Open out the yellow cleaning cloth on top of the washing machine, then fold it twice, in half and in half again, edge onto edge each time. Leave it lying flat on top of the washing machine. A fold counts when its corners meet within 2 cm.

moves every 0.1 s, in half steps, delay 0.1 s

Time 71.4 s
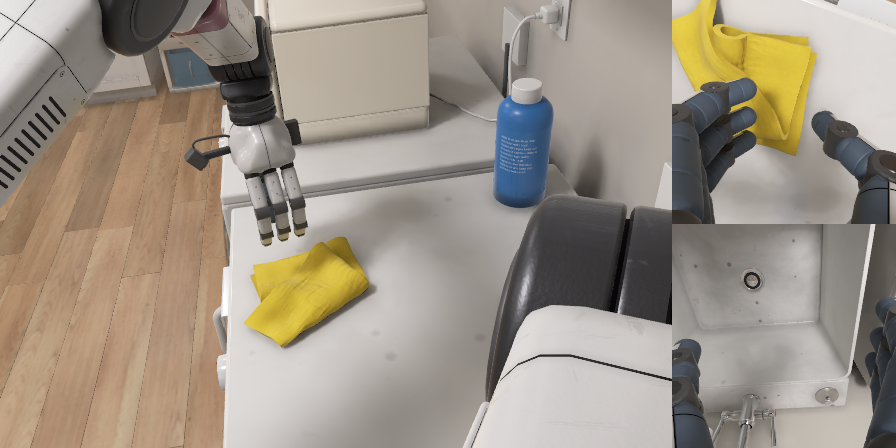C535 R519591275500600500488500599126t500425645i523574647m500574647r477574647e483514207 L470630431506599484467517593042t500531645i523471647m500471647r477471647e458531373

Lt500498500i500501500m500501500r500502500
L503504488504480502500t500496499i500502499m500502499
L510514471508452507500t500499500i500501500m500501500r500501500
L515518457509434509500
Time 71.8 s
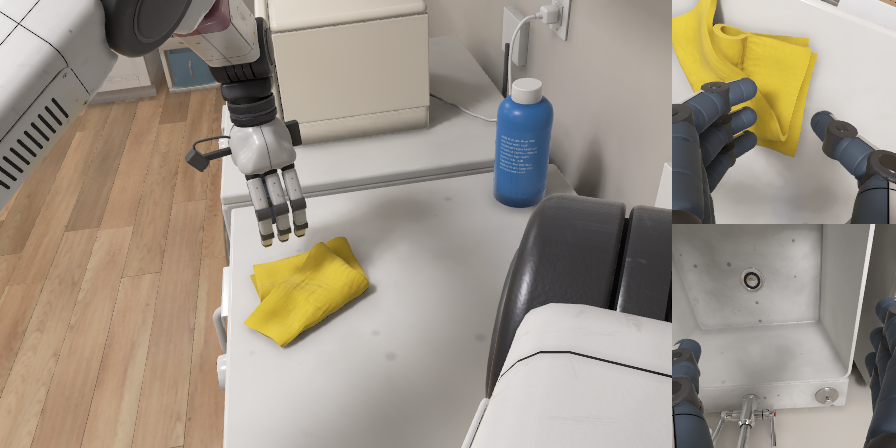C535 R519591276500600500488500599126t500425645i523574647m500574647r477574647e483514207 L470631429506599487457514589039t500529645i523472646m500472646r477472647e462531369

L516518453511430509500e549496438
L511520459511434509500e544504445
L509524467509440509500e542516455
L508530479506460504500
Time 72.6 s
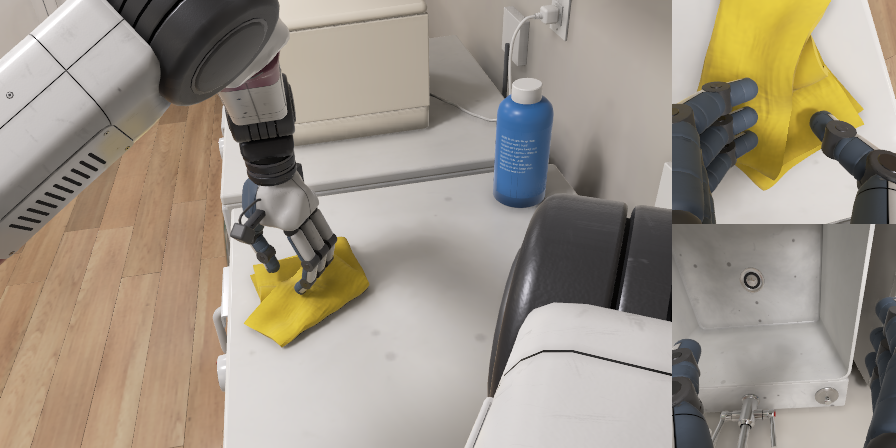C535 R519591275500600500488500599126t500425645i523574647m500574647r477574647e483514207 L474642418501600499412502548040t500529645i523472647m500472647r477472647e474535357

L500508500
hold
hold
L504502496t500498500i500502500m500502500r500502500
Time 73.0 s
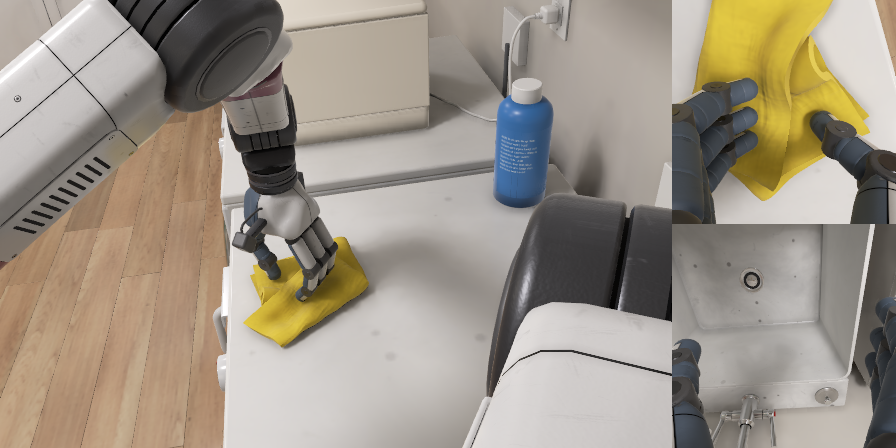C535 R519591275500600500488500599126t500425645i523574647m500574647r477574647e483514207 L474644418501600499412502548040t500529645i523472647m500472647r477472647e474536357

L510502495t500495500i500505500m500505500r500505500
L510500495498500498500t500495500i500505500m500505500r500505500
L508500495t500495500i500505500m500505500r500505500
L508500497502500502500t500495500i500505500m500505500r500505500
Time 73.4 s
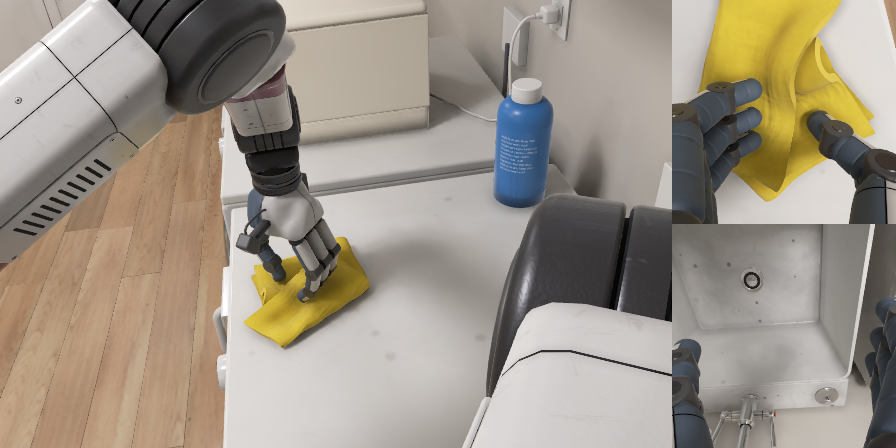C535 R519591275500600500488500599126t500425645i523574647m500574647r477574647e483514207 L476644417502600498412503548031t500525645i523477647m500477647r477477647e475536357

L508500497504500506500t500495500i500505500m500505500r500505500
L508498495505500510500t500495500i500505500m500505500r500505500
L508498495507500513500t500495500i500505500m500505500r500505500
L506500496507500511500t500495500i500505500m500505500r500505500
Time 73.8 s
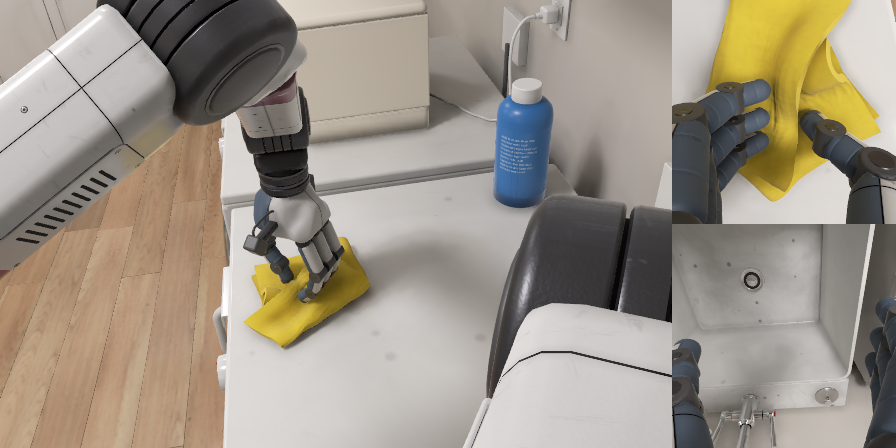C535 R519591275500600500488500599126t500425645i523574647m500574647r477574647e483514207 L477644416496600502412495548018t500519645i523483647m500483646r477484647e479538351

L504500498504500506500t500495500i500505500m500505500r500505500
Lt500495500i500505500m500505500r500505500
L500498500t500495500
L500484500498506498500t500496498i500502499m500502499r500502499
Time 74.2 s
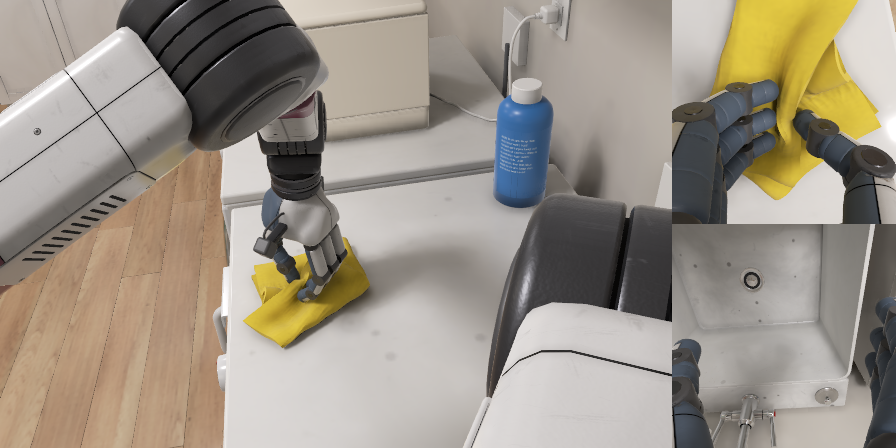C535 R519591275500600500488500599126t500425645i523574647m500574647r477574647e483514207 L478644416493600504412492548010t500515645i523488647m500488647r477488647e480540349

L500466500496514494500t500492496i500504498m500505498r500504498
L500458500495516490500t500489496i500506498m500507498r500505498
L500462500493514491500t500491497e471462516
L500478500494510496500e479474510
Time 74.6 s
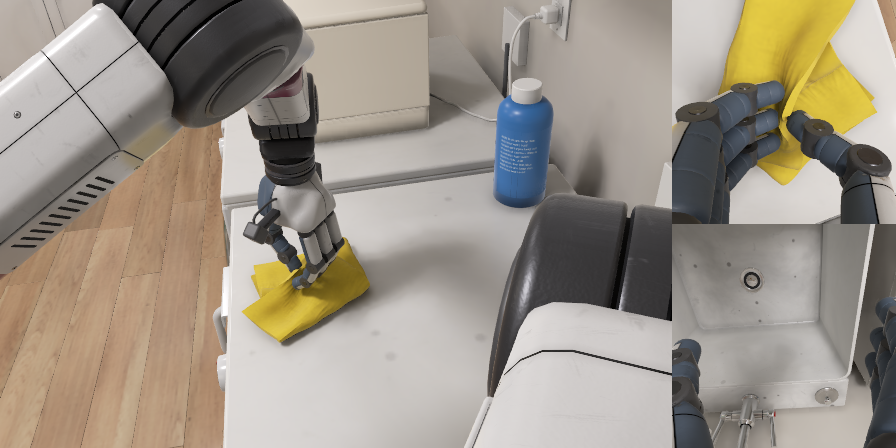C535 R519591275500600500488500599126t500425645i523574647m500574647r477574647e483514207 L478636416499600500417499556002t500509643i523494645m500489647r477493645e476532351

L502492500498504498500r500502500e494490500
Lt500496498r500501500
Lt500497499i500499501m500505499r500500501
Lt500498500r500499501
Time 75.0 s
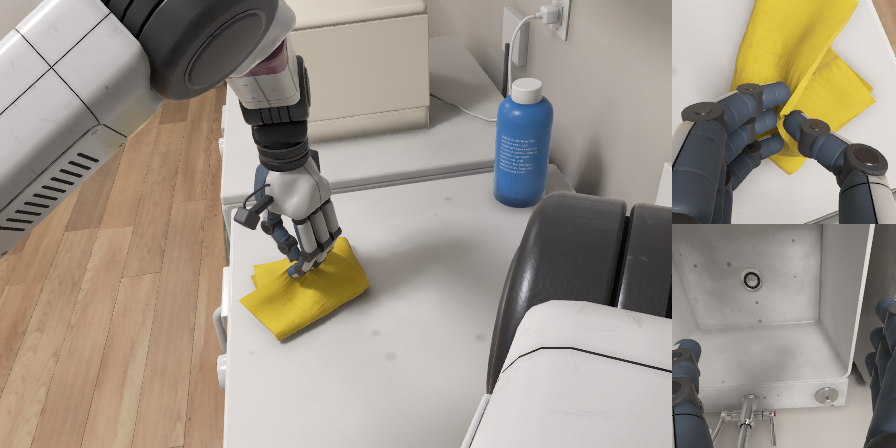C535 R519591275500600500488500599126t500425645i523574647m500574647r477574647e483514207 L478635416500600500419500558002t500509643i523495645m500489647r477494645e475531351

Lt500499500i500498501m500504499
Lt500499500
hold
Lt500500501m500503499r500499500
L500500500500502500500t500501500
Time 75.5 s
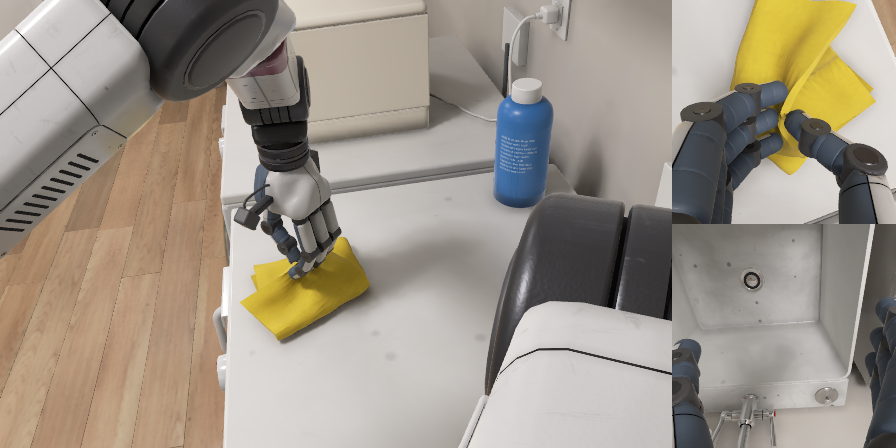C535 R519591275500600500488500599126t500425645i523574647m500574647r477574647e483514207 L478635416500600500418500558003t500510644i523493646m500489647r477493646e475531351

L506488502496516498500i500499501
L514476505492532493500r500499501
L517472509491540491500
L517472511491540489500
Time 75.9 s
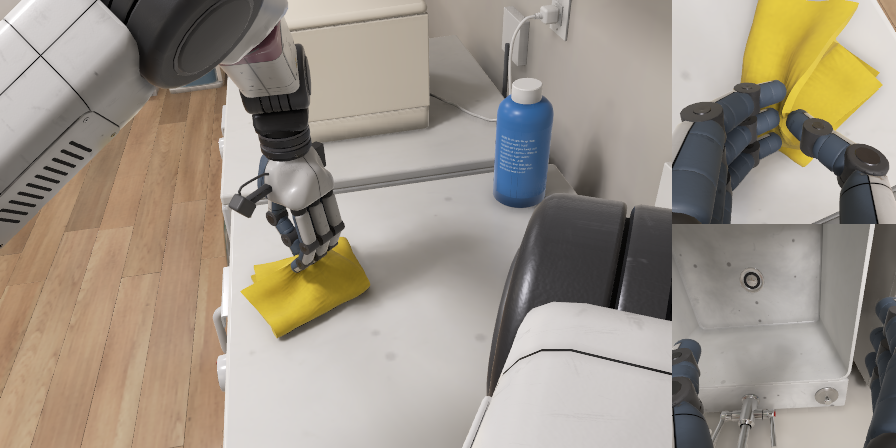C535 R519591275500600500488500599126t500425645i523574647m500574647r477574647e483514207 L481631417503600495431506573004t500511644i523492647m500490647r477492647e472528354

L515478515487540489500
L511484519483538489500e462500555
L506490525479536488500
L506494527479532488500
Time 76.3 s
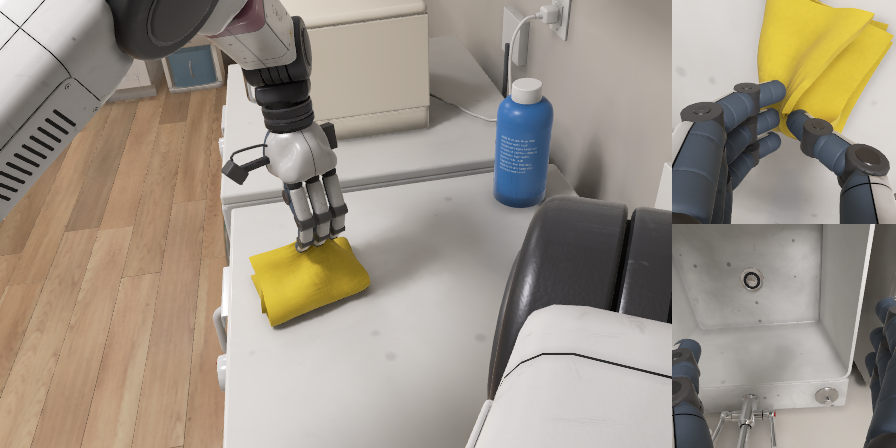C535 R519591275500600500488500599126t500425645i523574647m500574647r477574647e483514207 L483627421508598481456521587004t500511644i523492647m500490647r477492647e464529365

L503498518487520491500
L502500506494508496500
hold
hold
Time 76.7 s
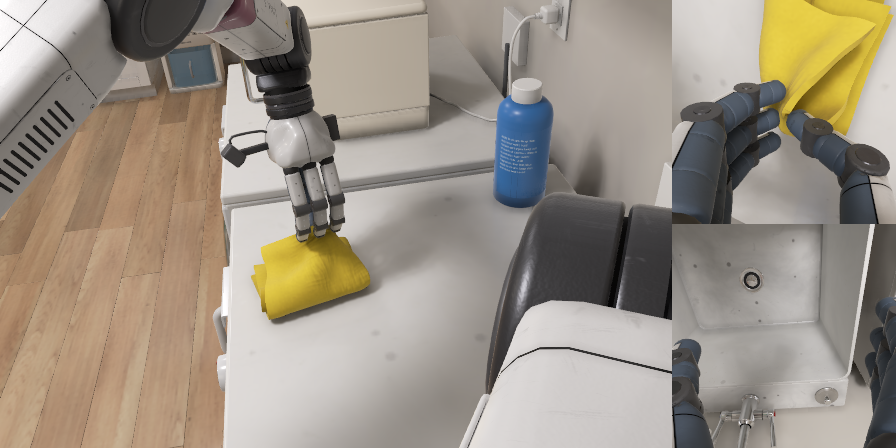C535 R519591275500600500488500599126t500425645i523574647m500574647r477574647e483514207 L484626423510596474465528589004t500511644i523492647m500490647r477492647e461531371

hold
hold
hold
hold
hold
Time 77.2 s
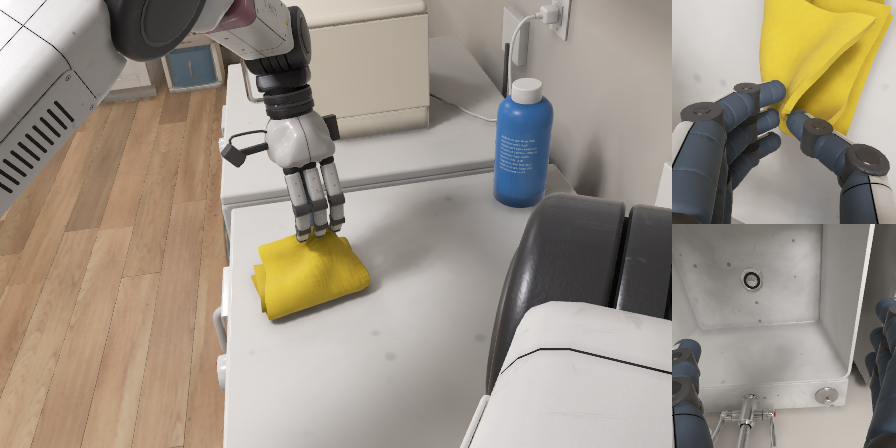C535 R519591275500600500488500599126t500425645i523574647m500574647r477574647e483514207 L484626423510596474465528589004t500511644i523492647m500490647r477492647e461531371

L494508520490502497500
L491516537481504492500
L486528545477504490500
L487532541477504490500
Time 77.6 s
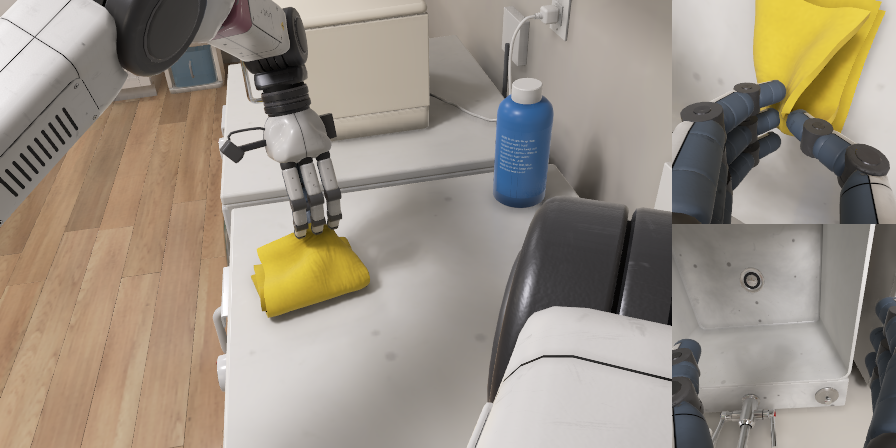C535 R519591276500600500488500599126t500425645i523574647m500574647r477574647e483514207 L482629429513592463468539586004t500511644i523492647m500490647r477492647e456541381

L490534531479502492500
L492540523483500493500
L493542517485500493500
L493538513486500495500
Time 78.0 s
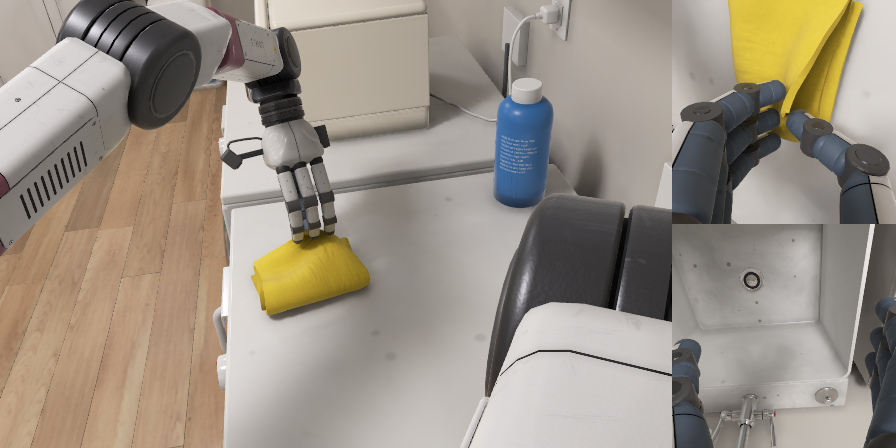C535 R519591276500600500488500599126t500425645i523574647m500574647r477574647e483514207 L480638434517584449472554580003t500511644i523492647m500490647r477492647e450559392

L497522508492498495500
hold
L502500500
L500500500500500500500
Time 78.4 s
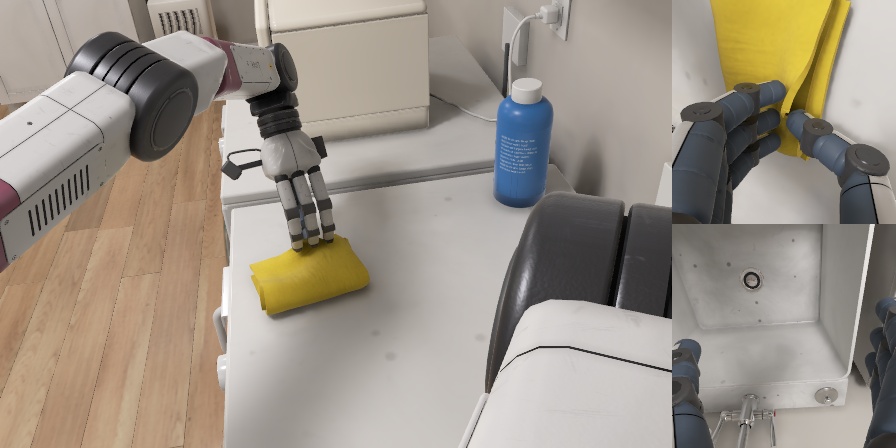C535 R519591275500600500488500599126t500425645i523574647m500574647r477574647e483514207 L480640435519583447472556578003t500511644i523492647m500490647r477492647e447565394

hold
hold
L502504494
L503506488
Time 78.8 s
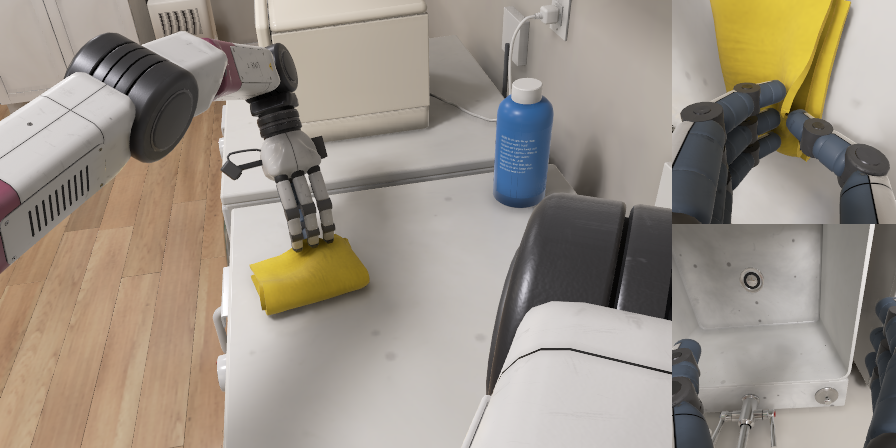C535 R519591275500600500488500599126t500425645i523574647m500574647r477574647e483514207 L480641434519583447472556578003t500511644i523492647m500490647r477492647e448565394

L503504490
hold
hold
hold
Lt500501501i500498500m500500499r500499500
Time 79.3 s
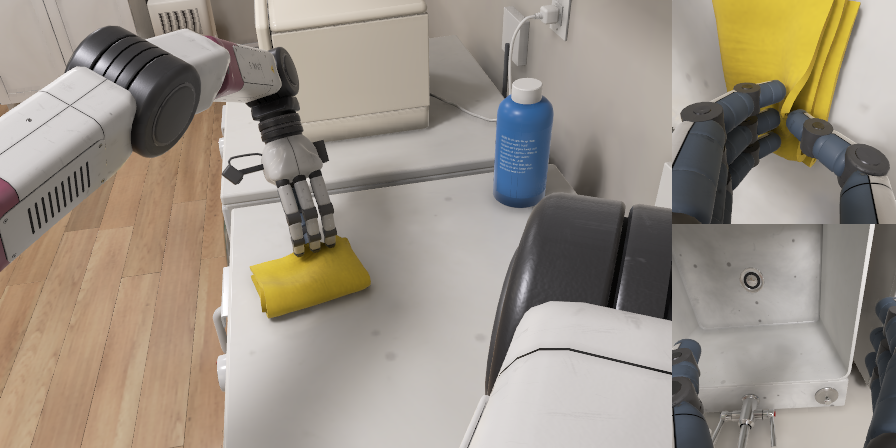C535 R519591275500600500488500599126t500425645i523574647m500574647r477574647e483514207 L481641433519583447472556578004t500511644i523492647m500490647r477492647e449564393

Lt500508501i500492500m500493500r500492500
Lt500514501i500485500m500486500r500485500
Lt500515500i500484500m500485500r500484500
hold
hold
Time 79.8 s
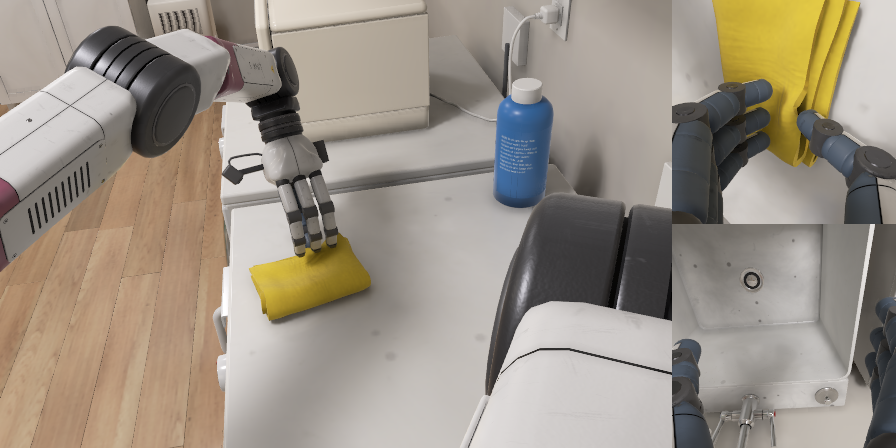C535 R519591275500600500488500599126t500425645i523574647m500574647r477574647e483514207 L481641433519583447472556578031t500525645i523476647m500476647r477476647e449564393

hold
hold
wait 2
L498496506
L495488514
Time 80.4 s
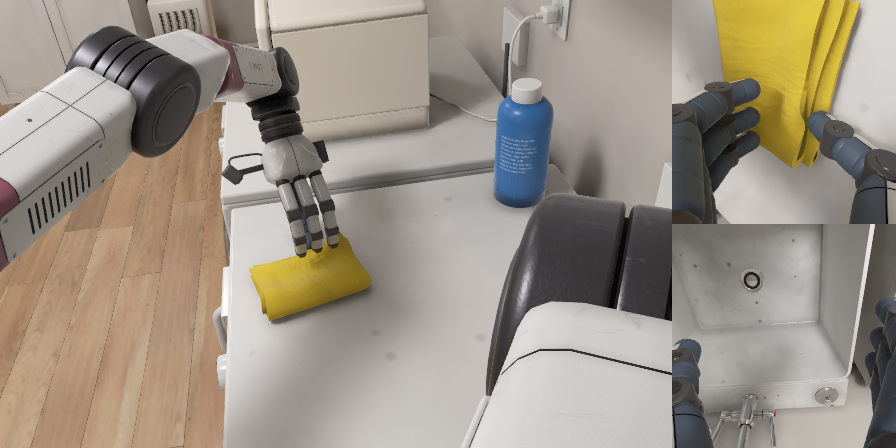C535 R519591275500600500488500599126t500425645i523574647m500574647r477574647e483514207 L480641433519583447472556578036t500527645i523474647m500474647r477474647e448564393

L497476514510500505500
L502460506527502510500
L499452490541502515500
L488456475547500518500
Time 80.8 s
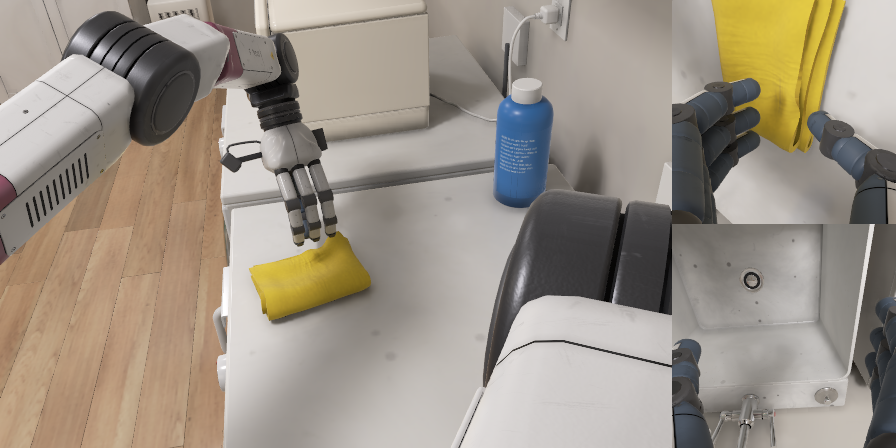C535 R519591276500600500488500599126t500425645i523574647m500574647r477574647e483514207 L480635436515590458470544585036t500528645i523474647m500474647r477474647e454549386

L479468462549500518500
L474478452549500518500
L472484448547500518500
L474488450541500517500
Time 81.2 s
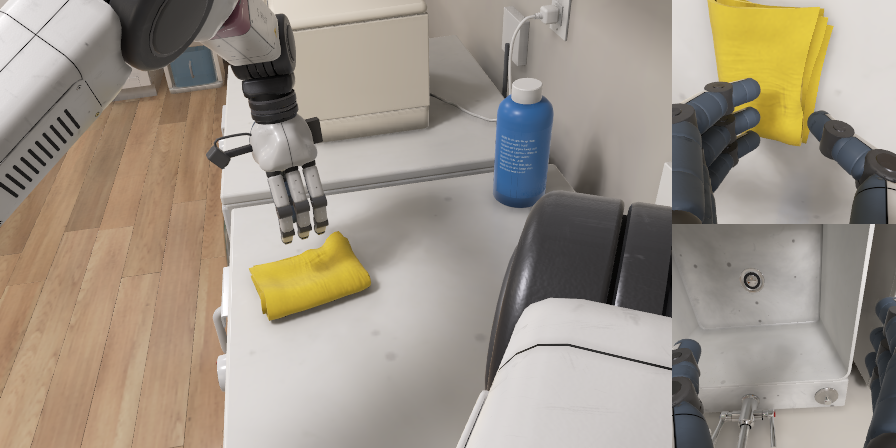C535 R519591275500600500488500599126t500425645i523574647m500574647r477574647e483514207 L475629428504600492466508594036t500528645i523474647m500474647r477474647e466528362

L481492464529502512500
L491496485513502507500
hold
L500502500
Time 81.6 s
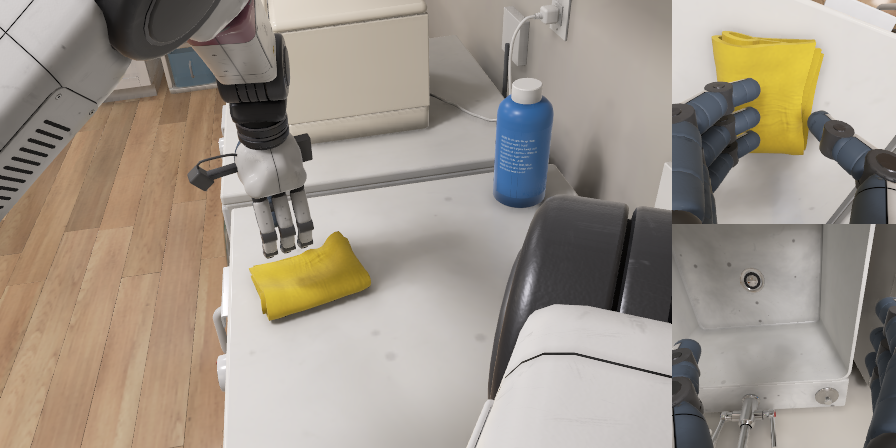C535 R519591275500600500488500599126t500425645i523574647m500574647r477574647e483514207 L472628422497599510467489594036t500528645i523474647m500474647r477474647e470524352

hold
L500510494504498502500
L501530484514498505500
L500544478519498508500
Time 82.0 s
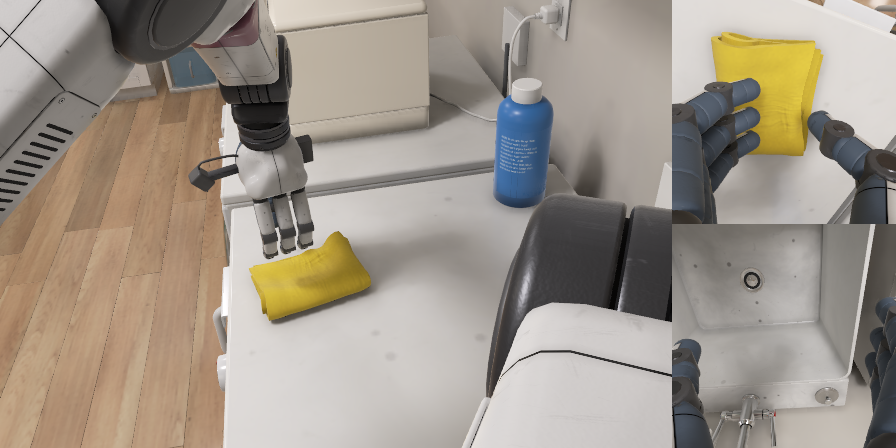C535 R519591275500600500488500599126t500425645i523574647m500574647r477574647e483514207 L472631421495599514466485593036t500528645i523474647m500474647r477474647e472526349

L499544482518498505500
L497538492510498503500
L496532502
L498526506
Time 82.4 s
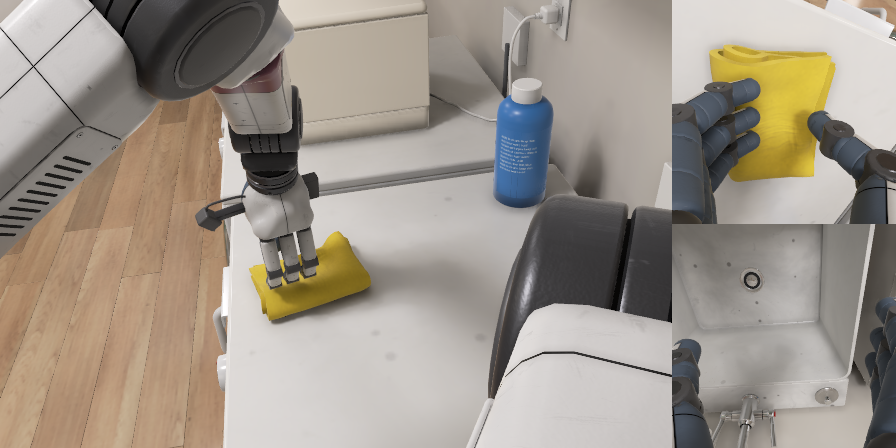C535 R519591275500600500488500599126t500425645i523574647m500574647r477574647e483514207 L471638419491597522466476591036t500528645i523474647m500474647r477474647e476530347

L500522506500500500500
L498516506
hold
hold
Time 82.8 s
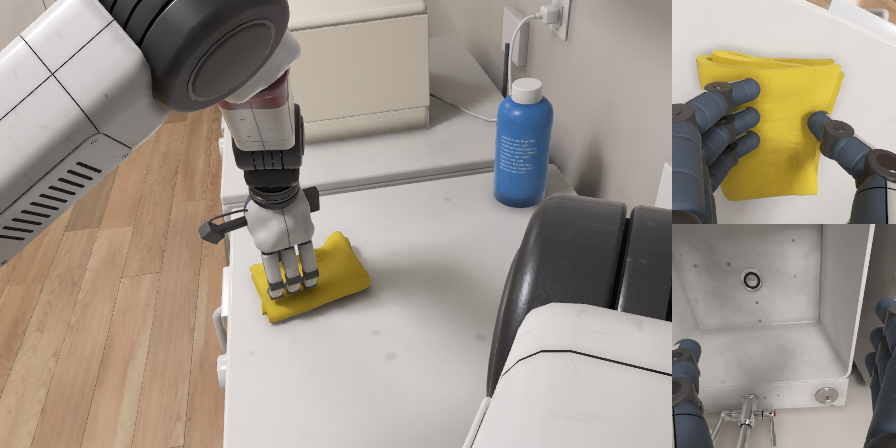C535 R519591275500600500488500599126t500425645i523574647m500574647r477574647e483514207 L471642420491597522466476591036t500528645i523474647m500474647r477474647e477532349

hold
L500484500
L500470502498500500500
L497470514488504497500
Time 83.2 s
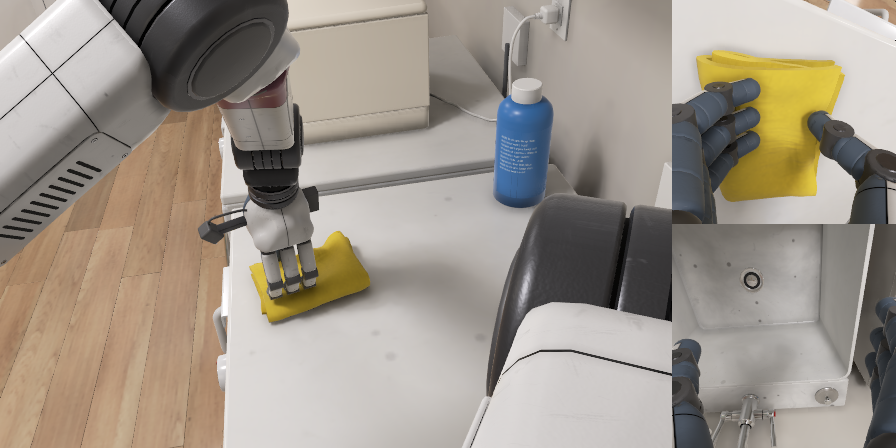C535 R519591276500600500488500599126t500425645i523574647m500574647r477574647e483514207 L471640420492597522466476591036t500528645i523474647m500474647r477474647e476530348

L494480528477508492500
L489492541469508490500
L489500541469508490500
L492502525481506492500e465510558
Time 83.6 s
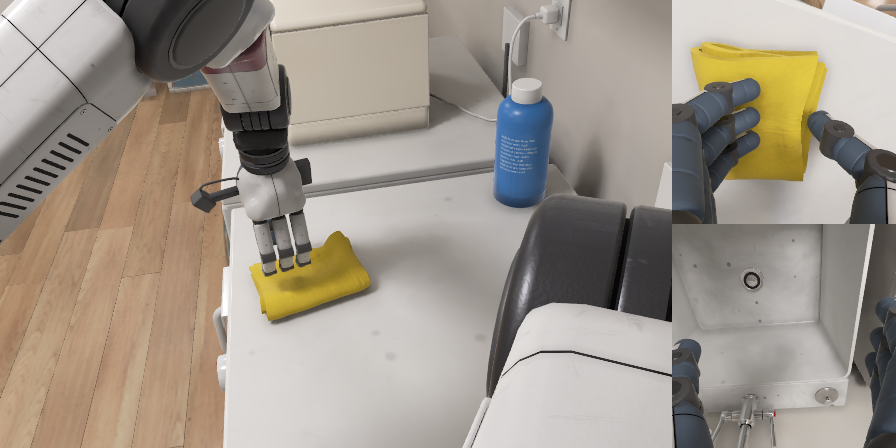C535 R519591275500600500488500599126t500425645i523574647m500574647r477574647e483514207 L469637426498600505470495595036t500528645i523474647m500474647r477474647e468531362

Le482500523
L500500500
L500500500500500500500
hold
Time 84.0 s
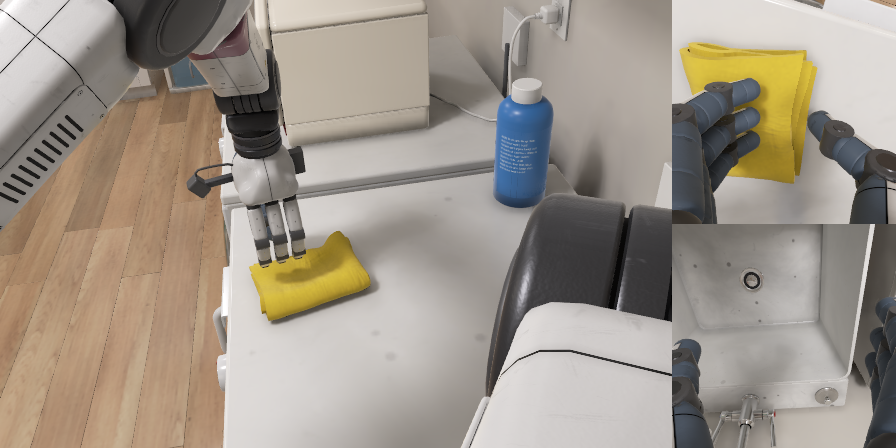C535 R519591275500600500488500599126t500425645i523574647m500574647r477574647e483514207 L469637428500600499472501596036t500528645i523474647m500474647r477474647e466531365

hold
L500516500i500501500m500501500
L500534500
L500536500
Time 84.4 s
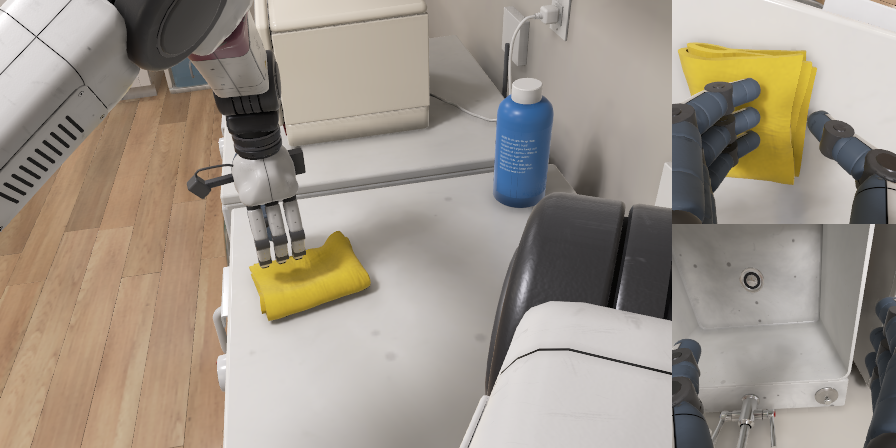C535 R519591275500600500488500599126t500425645i523574647m500574647r477574647e483514207 L469639428500600499472501596036t500528645i523474647m500474647r477474647e466533367

L500526498
L500512498
hold
hold
